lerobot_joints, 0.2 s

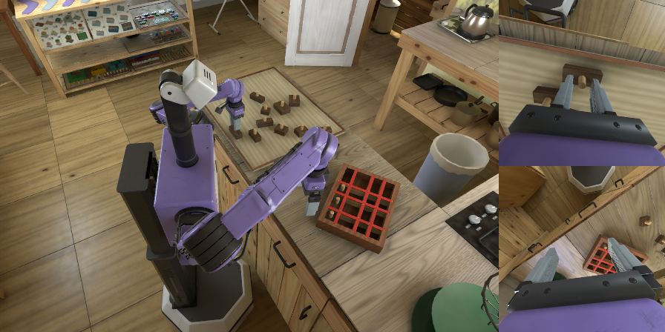R joints 170 31 41 106 4 -107 77, 392 -160 336, 0 0 -100, 0 100 0, 94. L joints 116 137 76 140 -49 -136 77, 221 475 72, 0 0 -100, -39 92 0, 34. Torso joints 760. Base. Camera 180 -664 1067, 6 66 -75, 100 -10 0
{"right_j1.pos": 169.9, "right_j2.pos": 31.1, "right_j3.pos": 41.2, "right_j4.pos": 105.8, "right_j5.pos": 3.9, "right_j6.pos": -106.6, "right_j7.pos": 77.0, "right_grip.pos": 100, "left_j1.pos": 115.6, "left_j2.pos": 137.5, "left_j3.pos": 75.9, "left_j4.pos": 139.7, "left_j5.pos": -48.6, "left_j6.pos": -135.8, "left_j7.pos": 77.2, "left_grip.pos": 36, "t1.pos": 760.4, "forward.pos": 0.0, "left.pos": 0.0, "turn_left.pos": 0.0}

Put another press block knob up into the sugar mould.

{"right_j1.pos": 169.9, "right_j2.pos": 31.1, "right_j3.pos": 41.2, "right_j4.pos": 105.9, "right_j5.pos": 3.9, "right_j6.pos": -106.5, "right_j7.pos": 77.0, "right_grip.pos": 100, "left_j1.pos": 116.8, "left_j2.pos": 138.5, "left_j3.pos": 73.5, "left_j4.pos": 139.5, "left_j5.pos": -51.4, "left_j6.pos": -135.0, "left_j7.pos": 75.7, "left_grip.pos": 36, "t1.pos": 760.5, "forward.pos": 0.0, "left.pos": 0.0, "turn_left.pos": 0.0}
